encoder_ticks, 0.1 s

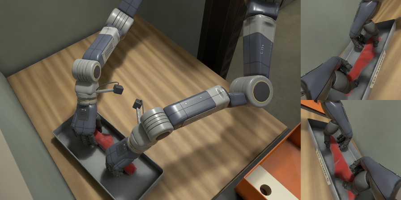R joints -3 58 -36 46 33 -59 -5, 672 18 843, 0 1 -100, 84 54 0, 28, tips 21 23 125, 22 71 127, 4 61 126, -13 54 121, -28 57 109. L joints 26 60 -60 56 57 -58 -14, 671 152 843, 0 -1 -100, -86 52 -1, 25, tips 22 -27 124, 22 -72 127, 3 -61 125, -12 -56 122, -28 -58 110. Torso joints 552. Base. Camera 792 438 1574, -40 -43 -81, -69 72 -5
2011,2704,1639,2569,2429,1371,1989,28,21,23,125,22,71,127,4,61,126,-13,54,121,-28,57,109,2346,2731,1371,2682,2694,1388,1893,25,22,-27,124,22,-72,127,3,-61,125,-12,-56,122,-28,-58,110,552,0,0,2048

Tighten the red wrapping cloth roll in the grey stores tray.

2014,2704,1639,2568,2430,1370,1983,13,15,29,124,21,60,125,4,58,125,-13,54,121,-28,57,109,2348,2731,1371,2678,2695,1385,1884,10,15,-36,122,21,-58,124,4,-58,124,-12,-56,122,-28,-58,110,552,0,0,2048
